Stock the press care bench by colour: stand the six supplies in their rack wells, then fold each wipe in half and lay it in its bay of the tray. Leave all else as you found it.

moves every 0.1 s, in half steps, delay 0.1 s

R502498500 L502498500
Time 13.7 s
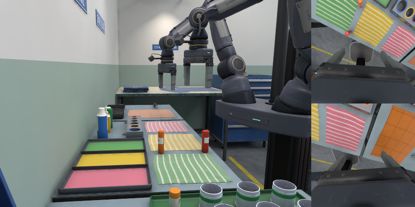C509 R514530550500600500452500588110e573424572 L537519460500600500452500588110e607428446

B503503495
B511510483
L502500496 B522520467
B531528452
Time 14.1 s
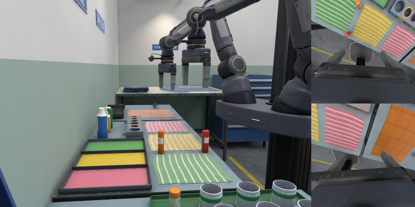C509 R514530550500600499455501590110e573424571 L534518460500600500455500590110e605428445

B539535440
B545539433
B546539431
B543537435
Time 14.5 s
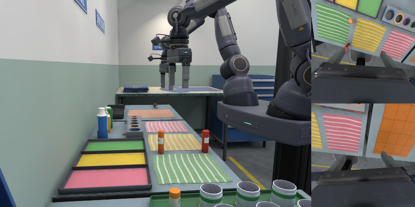C509 R513530549500600500472500596110e576424560 L517518456500600500472500596110e586428431

B539534441
B532528452
B521519467
B510510484
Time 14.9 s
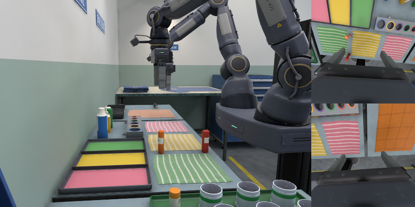C509 R513530549500600500488500599110e576424550 L501519457500600500488500599110e564428420

hold
hold
hold
hold
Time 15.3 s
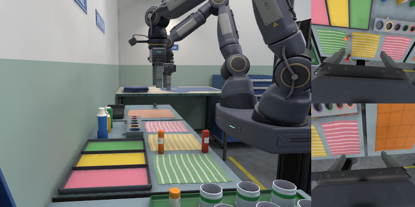C509 R514530550500600499489501599110e577424548 L501518458500600500490500599110e561428419

hold
hold
hold
R500500488500504500500 L504498492
R500500476500506500495 L506500482
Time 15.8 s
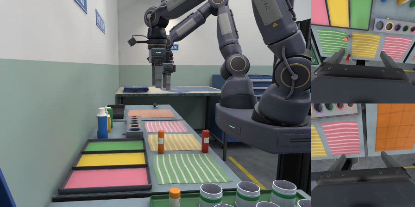C509 R513530550500600499489501599110e576424548 L500518458500600500489500599110e561428419

R498500462500510500500 L508500472
R496502454500514500500 L510498466
R497504442500516500500 L512498458
R495504434500520500496 L515498450
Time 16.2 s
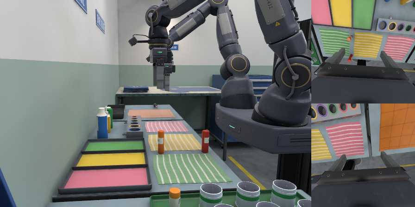C509 R512531543500600499497501600105e575424547 L502519453500600500489500599110e563427416

R493504428500522502500 L517498446
R493504426500522502496 L517498448
R495502426500520500500 L517498448
R495502424500522500496 L519498446
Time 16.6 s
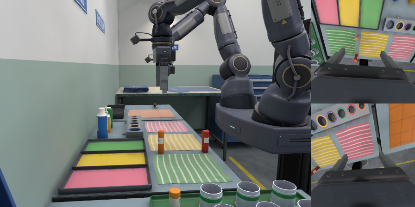C509 R511532528500600500512500599097e571424545 L505518442500600500489500599110e567426410

R493504428500522500500 L517498448
R493506424498522500496 L515498450
R495506428498522500500 L515498450
R495504428500522500496 L517496448
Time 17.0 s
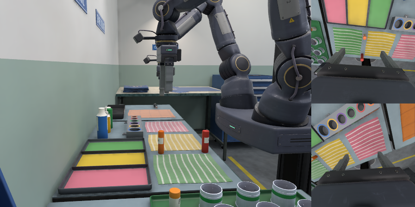C509 R509533512500600500528500596089e564425539 L508518431500600500489500599110e572424404

R495504430500520502500 L517496450
R495504428500520502496 L517496450
R495504428498522500500 L519498450
R495502430498522500496 L516498452
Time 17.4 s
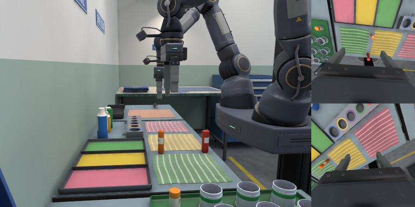C509 R508534497500600500543500590081e557426532 L511518420500600500489500599110e578424399

R493502430500522500500 L517498450
R495504432500520500496 L517498450
R495506428498522500500 L517498448
R495506428498522502496 L519498450
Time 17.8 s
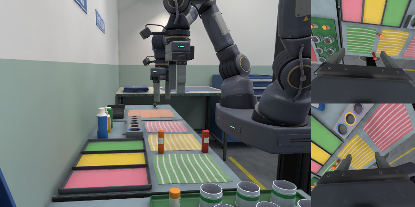C509 R506535482500600500557500582073e552427522 L514518409500600500489500599110e583423396

R495506428500522502500 L519498450
R493506430500520500496 L517498450
R493510432500518500500 L515498450
R493514430498518500496 L513500450
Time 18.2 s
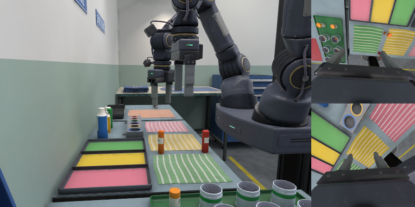C509 R505537466500600500570500572065e548430511 L518517398500600500489500599110e587423393

R495516430498516500500 L515500450
R497516432500512502496 L515498450
R501520432500510502500 L517496450
R503524436498508500496 L516498454
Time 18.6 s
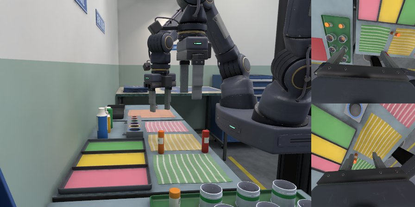C509 R503540451500600500578500563057e545435498 L520518387500600500490500599110e590423391

R505526446498506500500 L514498460
R504524458500504500497 L512498466
R504518468 L510498474
R504512480 L506498484
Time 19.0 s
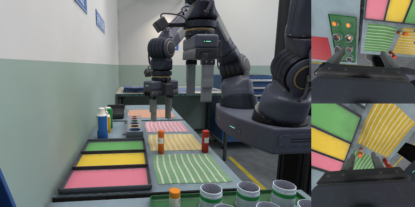C509 R504546439500600501581500559050e543440488 L523518378500600500489500599110e592423390

R504506492
R502502498 L502498500
hold
hold
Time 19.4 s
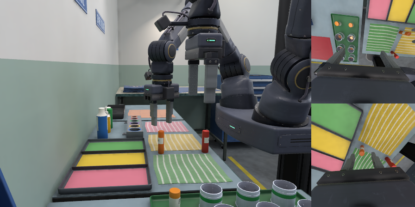C509 R504548436500600501581500559050e542442485 L524517376500600500489500599110e592423390

L502498502
hold
R502496504 L502496504
hold
R502496504
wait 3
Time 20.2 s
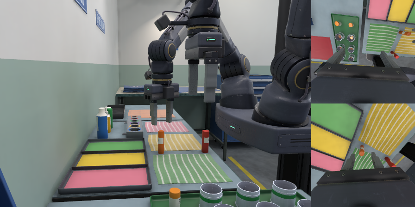C509 R504547436500600500581500559050e542442486 L524517376500600500489500599110e592423390

R502508500498500500497
R500516498498500502496
R500528498
R500538496
R500544498500500500496
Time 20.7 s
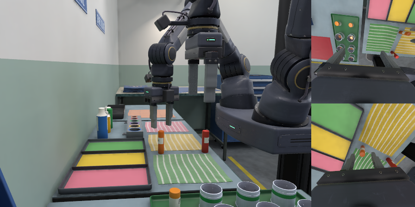C509 R504551435499600500581501559046e541443484 L524517376500600500489500599110e592423390

R500540500e480524490
R500532500498500500496
R500524500
R500512500 L504498502
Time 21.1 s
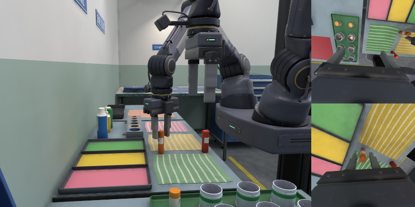C509 R504560435500600500581501559038e538448482 L524517376500600500489500599110e592423390

hold
R502498502
R502498502500500500496
hold
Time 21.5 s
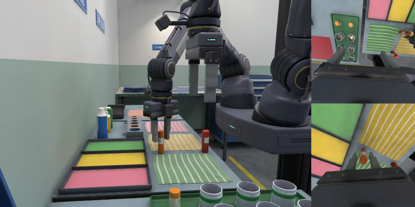C509 R504561434500600499581501559038e537449481 L524517376500600500489500599110e592423390

R502498502500500500496
hold
R502498502500500500496
hold
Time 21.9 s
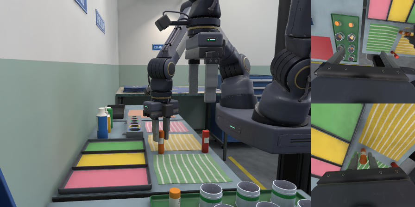C509 R504561434500600499581501559030e537449481 L524517376500600500489500599110e592423390

R502498502500500500496
hold
R502500502500500500496
hold
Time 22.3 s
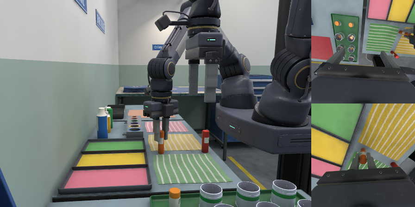C509 R504561434500600499581500559022e537449481 L524517376500600500489500599110e592423390

R500500502500500502496
hold
hold
hold
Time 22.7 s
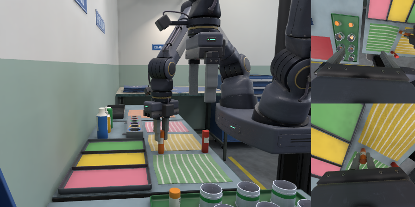C509 R504561434499600500581501559019e538449481 L524517376500600500489500599110e592423390

R500488502
R502476502
R502464500
R502454500
R500442506500498498500
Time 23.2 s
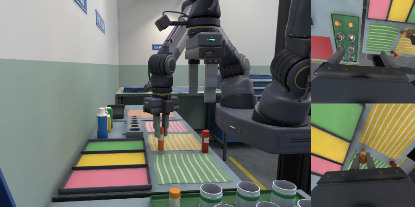C509 R504557434499600500581501559019e539446482 L524517376500600500489500599110e592423390

R498436518
R492448538
R485464556
R479482568
